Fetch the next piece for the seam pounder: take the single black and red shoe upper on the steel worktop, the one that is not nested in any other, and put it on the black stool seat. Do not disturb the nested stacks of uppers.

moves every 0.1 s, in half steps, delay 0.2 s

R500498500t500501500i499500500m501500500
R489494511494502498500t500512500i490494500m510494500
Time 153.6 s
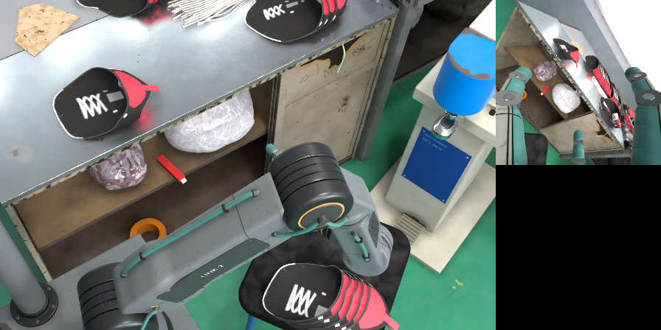C557 R522781425434524571562463569142t500418647i571541647m429541647e528696369

R472488530486504497500
R451482551476506493500t500511499i491495499m509495499
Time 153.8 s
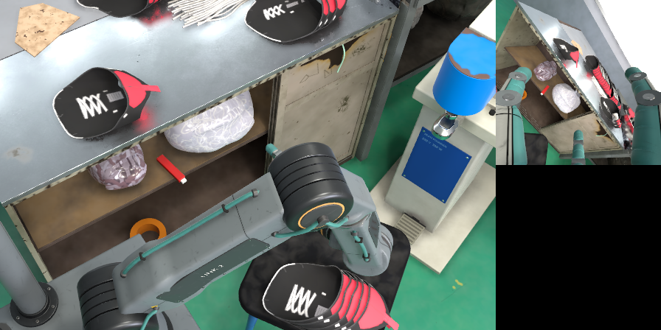C557 R522781425434524571562463569142t500419647i570540647m430540647e528696369

R434478568467510490500t500507499i491495499m509495499
R421476583463512488500t500506500i490495500m510495500
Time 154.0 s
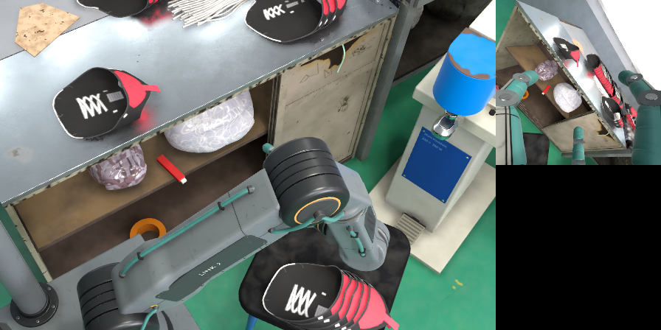C557 R520780427435528571562465570126t500429647i561535647m439535647e526694370

R409474591459514484500t500505500i490494500m510494500
R401476598457516482500t500506500i489494500m511494500
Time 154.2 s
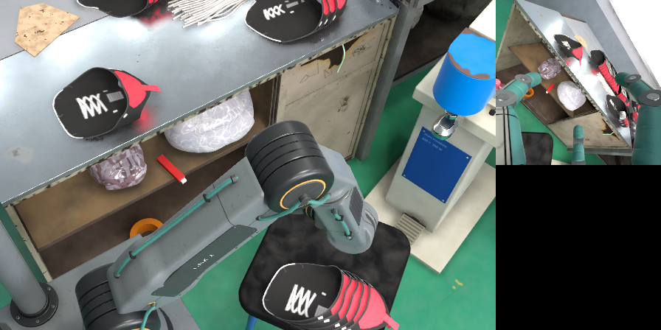C557 R514779433438536570563470572116t500434646i557533646m443533646e520689374

R395476600459518480500t500507500i490494500m510494500
R391480600461518478500t500508500i490494500m510494500
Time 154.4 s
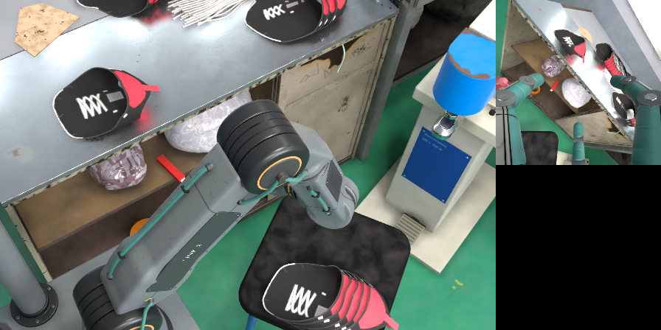C557 R507778440442546567564475572104t500437647i550529647m449529647e511682377

R391484600463520476500t500508500i490494500m510494500
R389488598464520474500t500508500i490494500m510494500
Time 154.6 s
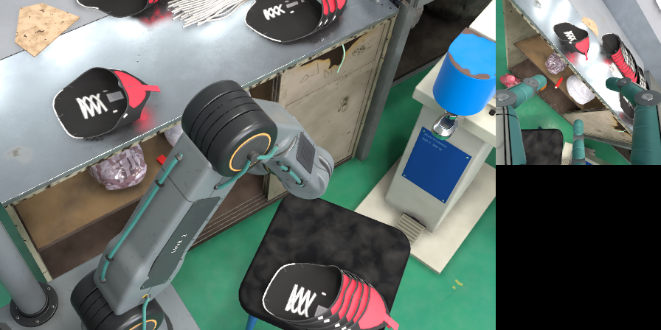C557 R499776448448557564567480572092t500441646i544526647m456526647e500676380

R389492598468520474500t500509500i496497500m504497500
R387498594472522474500t500510500i496497500m504497500
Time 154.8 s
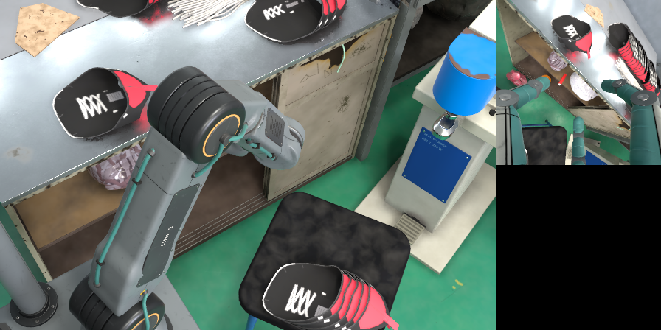C557 R490776456455567559569483571080t500446646i539522647m461522647e489672383

R389502592476522473500t500512500i497498500m503498500
R397506584480522473500t500503500i495497499m505497499
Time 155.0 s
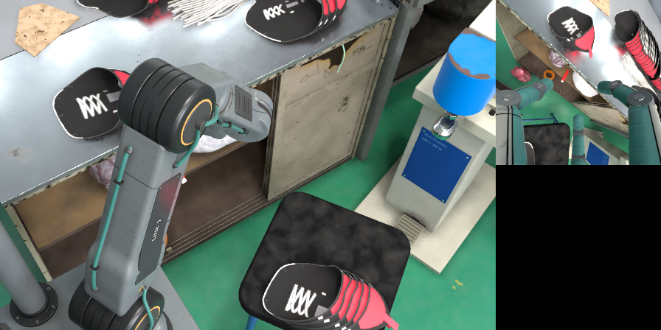C557 R481776464464575555571485569071t500452647i535520647m465520647e479670384

R406506575485520475500t500513497i481489494m519489494
R418506565489518479500t500505499i494497499m506497499
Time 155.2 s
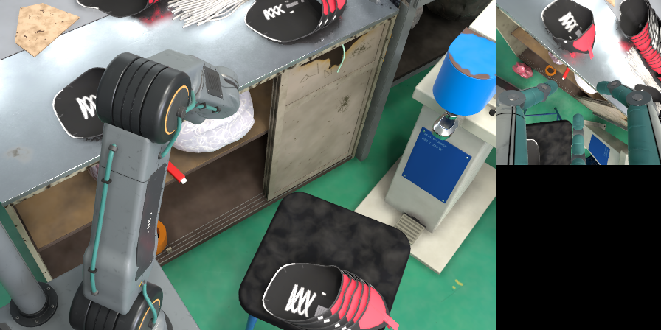C557 R473777471473582551574484565063t500459647i534519647m466519647e472669387

R429506554493518480500t500516496i484491494m516491494
R437506548495516482500t500498502i509506503m491506503
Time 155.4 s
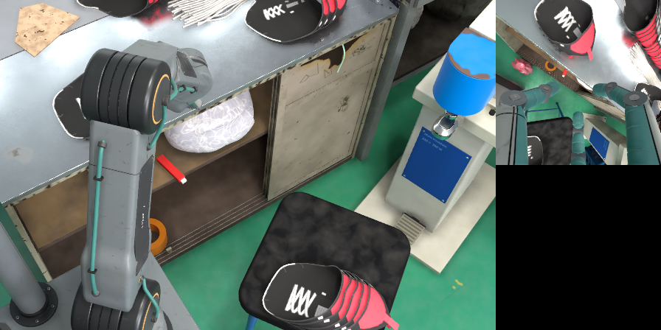C557 R465778477481586548576481562046t500464645i525514644m475514644e466669390

R442508543497514484500t500496502i510506503m490506503
R442510541497514486500
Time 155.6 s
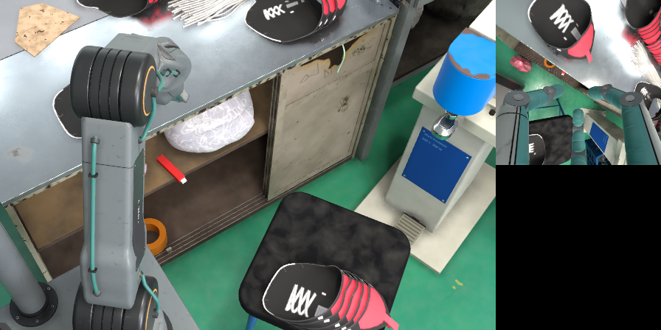C557 R460778481488588547577478560035t500470644i520511643m480511643e461670393

R442512539497514486500
R436516542497518482500
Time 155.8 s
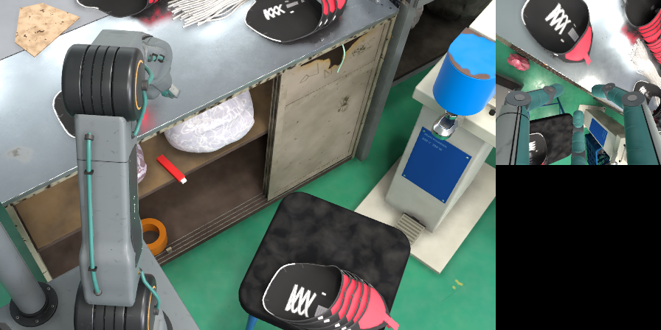C557 R455779484494588546578476557052t500465646i529517646m471517646e458671395

R429520548497520480500
R415526557499524476500
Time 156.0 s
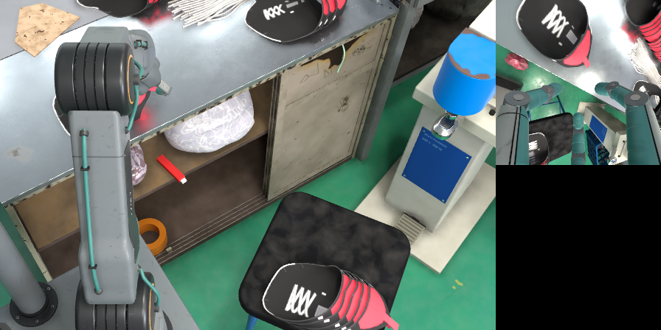C557 R452780487498589546579474555057t500464647i531518647m469518647e454673398

R405532563502530472500
R401536564504532470500
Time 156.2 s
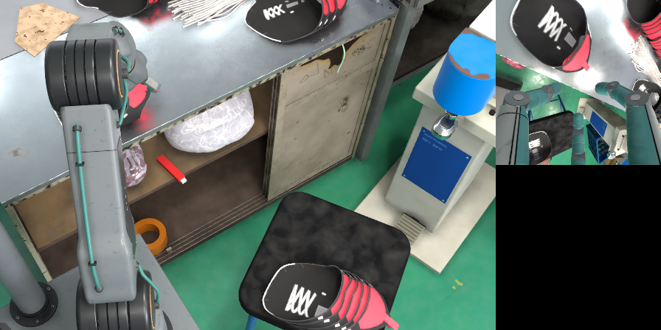C557 R445783491506590544581470551058t500463647i532518647m468518647e449675402

R403536560508532469500
R413534551509528473500
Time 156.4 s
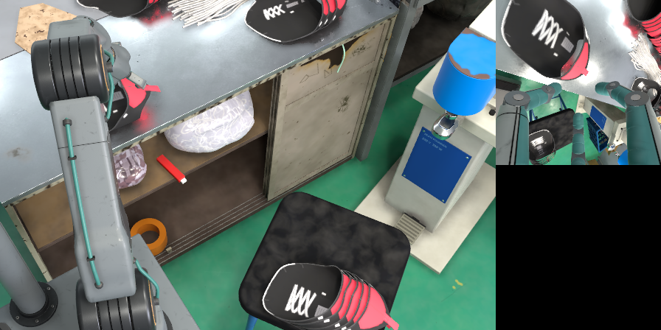C557 R437785496517589543582463544058t500463647i532518647m468519647e443680407

R424532542509524477500
R446524529507518484500
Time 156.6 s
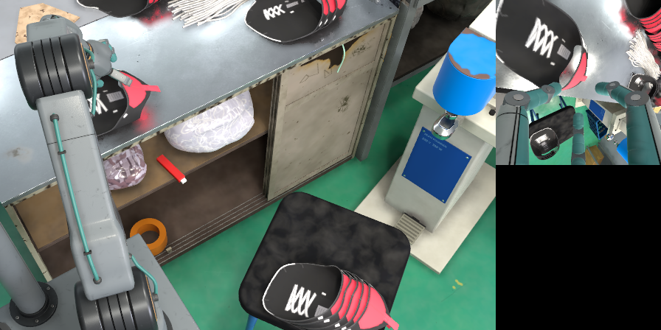C557 R432788500525587542582458538058t500463647i532518647m468519647e435686413

R467516516
R486506507
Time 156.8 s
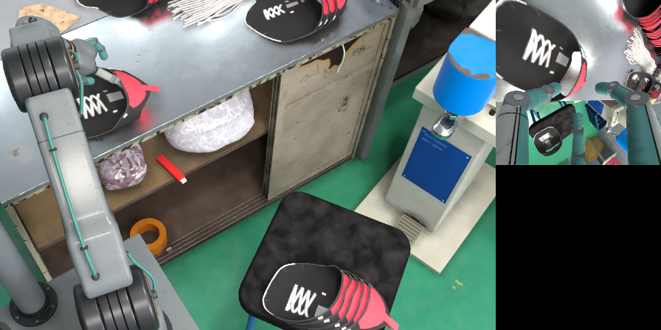C557 R424791504536584542581450530058t500463647i532518647m468519647e428693417

hold
hold
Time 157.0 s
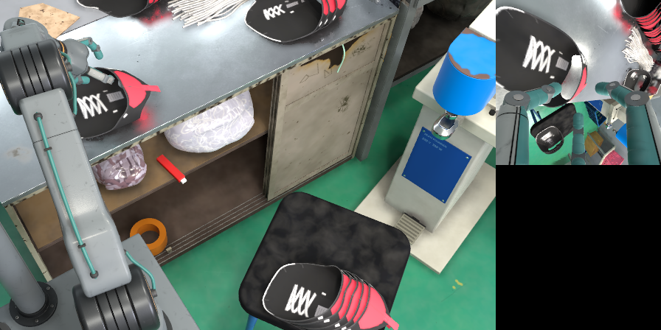C557 R421792505539582542581448527058t500463647i532518647m468519647e424697419

hold
hold
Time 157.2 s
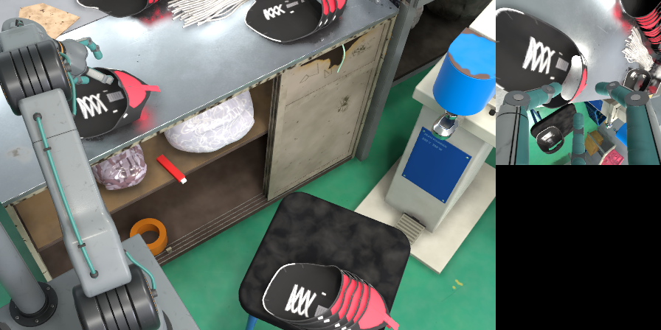C557 R421793506539582542581448526058t500463647i532518647m468519647e423698419

hold
R502496498
R504496498
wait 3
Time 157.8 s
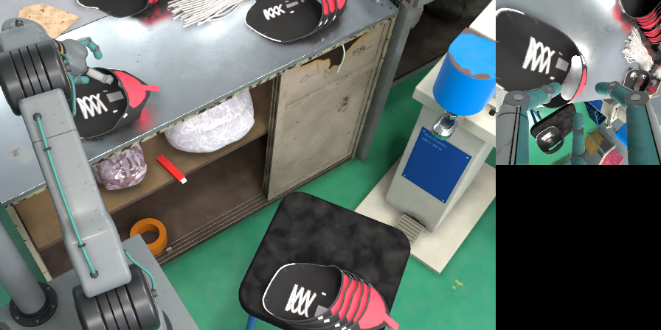C557 R421792506539582542581447527058t500463647i532518647m468519647e423697419

R515518509t500507500i494496500m506496500
R527540519t500504499i495497499m505497499
R542562530t500514496i483490494m517490494
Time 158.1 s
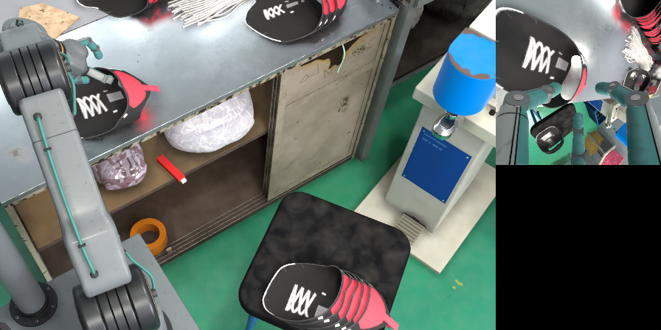C557 R421792506539582542581447527058t500463647i532518647m468519647e423697419

R552572535t500505500i495498500m505498500
R558570535i498499501m502499501
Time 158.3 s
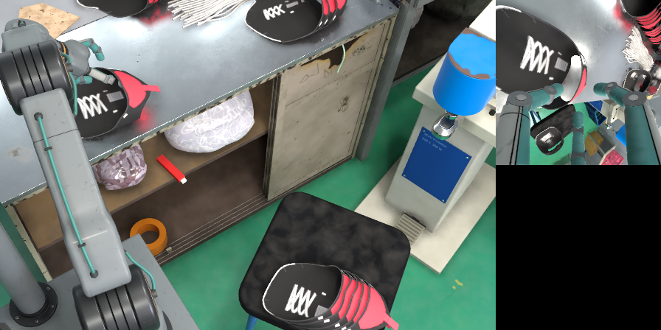C557 R423795507539582542581447527050t500468647i529516647m471516647e424699421

R562564531i502501502m498501502
R559552523t500512496i485491494m515491494
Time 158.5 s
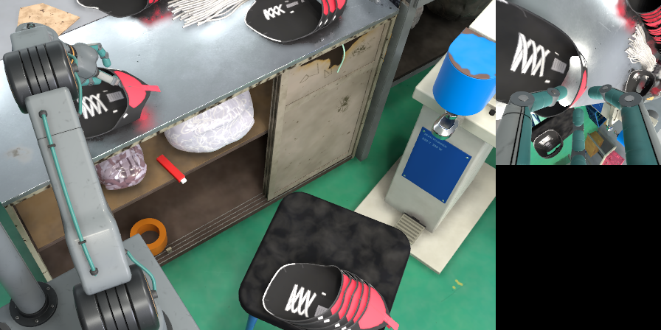C557 R426800510539582542581447527033t500474645i520512644m480512644e425703424

R553540517t500501500i500500501m500500501
R537524510t500508497i491495496m509495496
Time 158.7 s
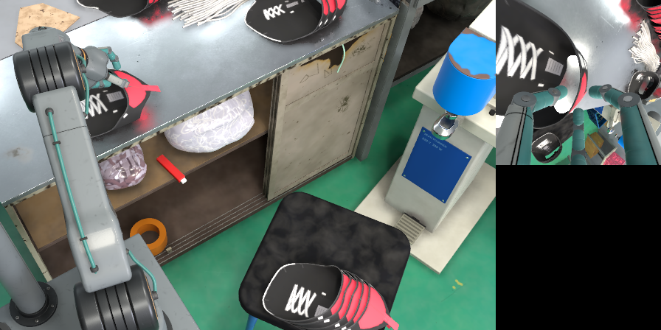C557 R430805512540582542581448527037t500473646i522513646m478513646e427706427

Rt500494502i508504503m492504503
R508504500
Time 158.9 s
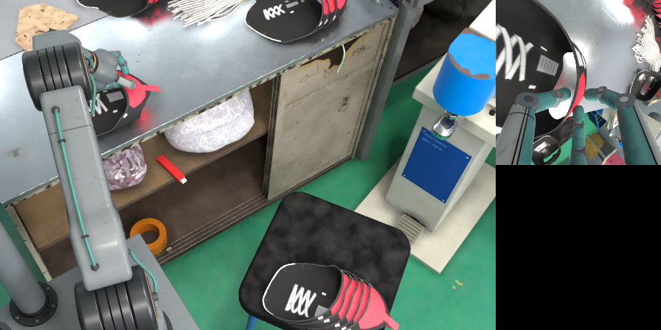C557 R435810514539582542581448527021t500480644i515509643m485509643e429709429

Ri507504503m493504503
Rt500498501
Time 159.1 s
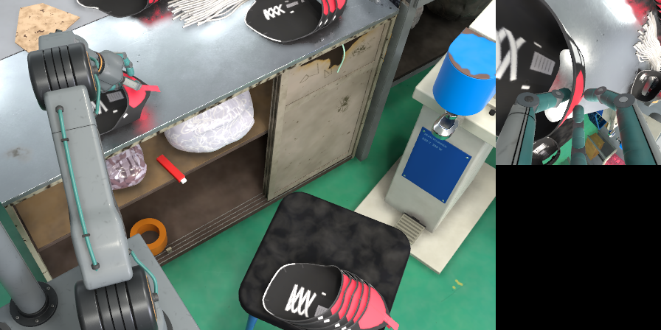C557 R438811515539582542581448527022t500479644i516509644m484509644e430710430

hold
Rt500504500i496498500m504498500
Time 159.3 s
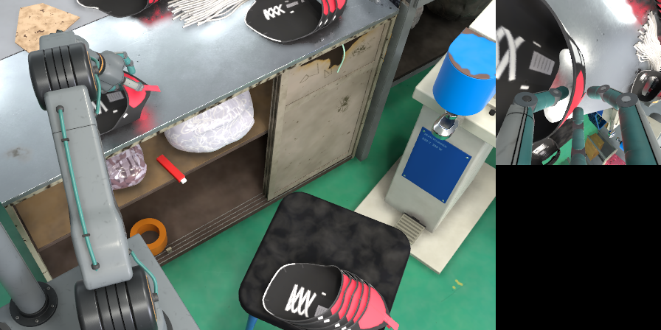C557 R438812515539582542581448527034t500474646i522512646m478512646e431710430

Rt500505500
Rt500505500i495498500m504498500
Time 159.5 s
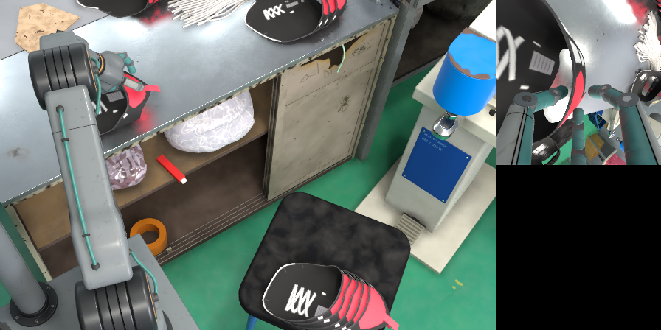C557 R438812515539582542581448527036t500474646i522513647m478513647e431710430

Rt500504500i496498500m504498500
Rt500505500i496498500m504498500
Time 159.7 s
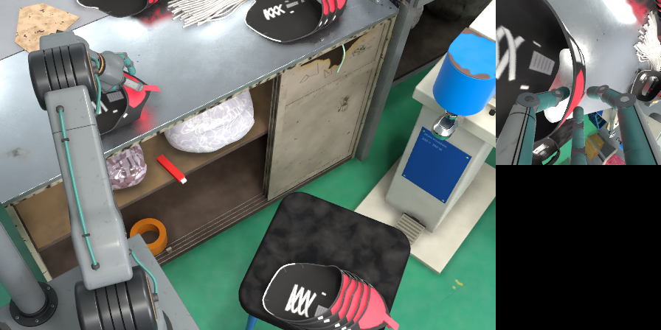C557 R438812515539582542581448527030t500477646i520511647m480511647e431710430

Rt500505500i496497500m504497500
Rt500505500i496497500m504497500
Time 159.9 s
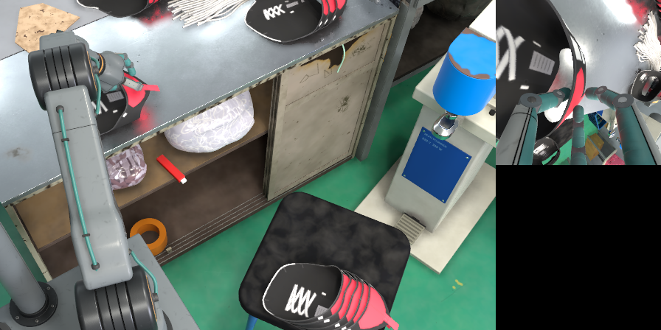C557 R438812515539582542581448527024t500480646i517510647m482510647e431710430

Rt500505500i496497500m504497500
Rt500505500i495497500m505497500
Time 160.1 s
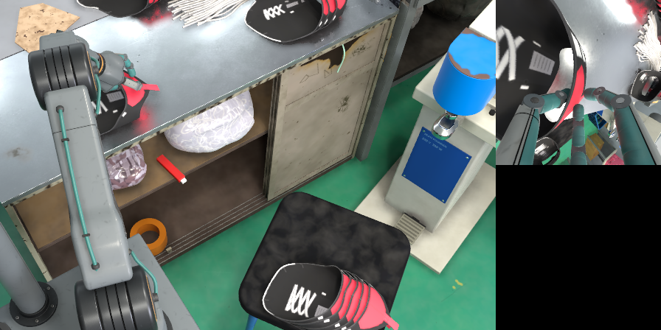C557 R438812515539582542581448527018t500483646i515509647m485509647e431710430

Rt500505500i495498500m505497500
Rt500505500i495498500m505497500
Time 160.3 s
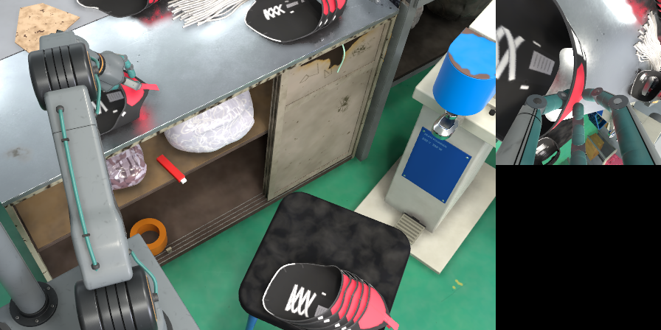C557 R438812515539582542581448527013t500486647i513507647m487507647e431710430

Rt500505500i495497500m506496499
Rt500506500i495497500m506496499
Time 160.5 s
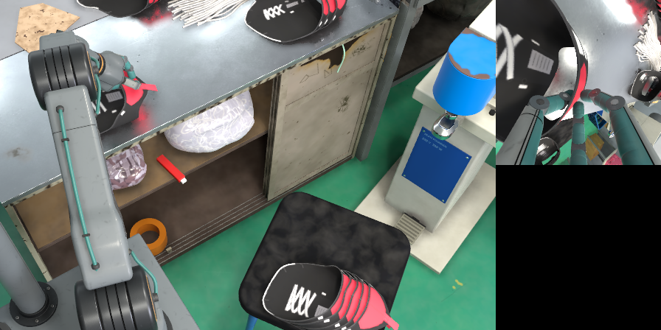C557 R438812515539582542581448527008t500488647i510506647m489507648e431710430

Rt500507499i494496499m507495499
Rt500503498i493495498m507495498
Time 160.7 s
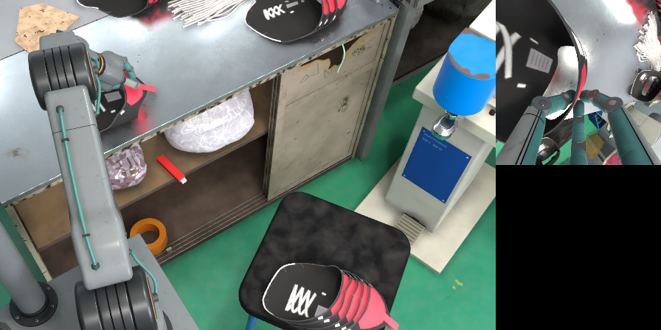C557 R438812515539582542581447527005t500489648i508505648m491506648e431710430

Ri492495498m507494498
Rt500512494i489493493m510492493
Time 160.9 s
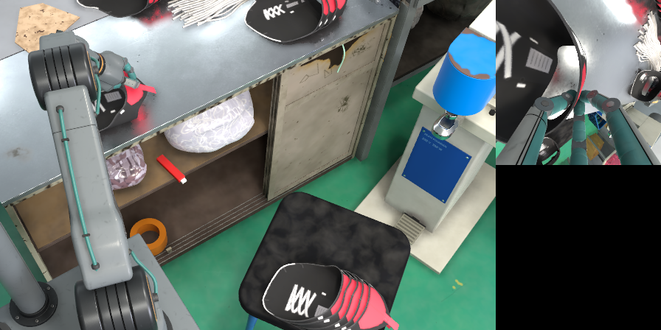C557 R438812515539582542581447527003t500490649i508505649m493506649e431710430

Rt500525487i477486481m523485482
Rt500534478i466480466m533480467
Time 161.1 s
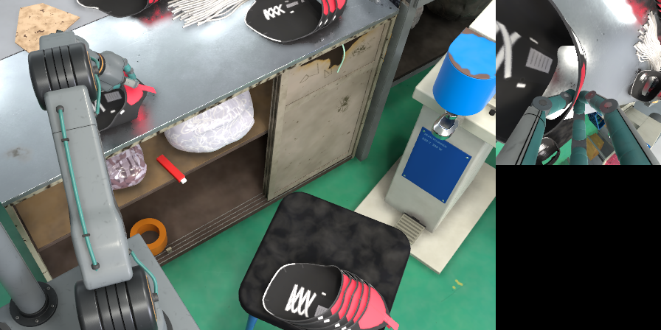C557 R438812515539582542581447527001t500488649i506504649m495504649e431710430

Rt500535475i464478461m535478462
Ri464477462
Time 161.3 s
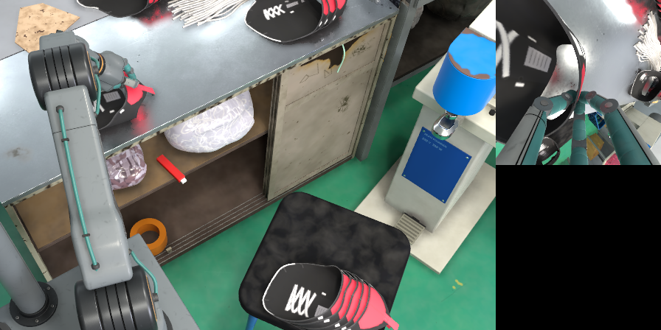C557 R438812515539582542581447527000t500490648i505505648m495505648e431710430

Rm535478463
R500494500
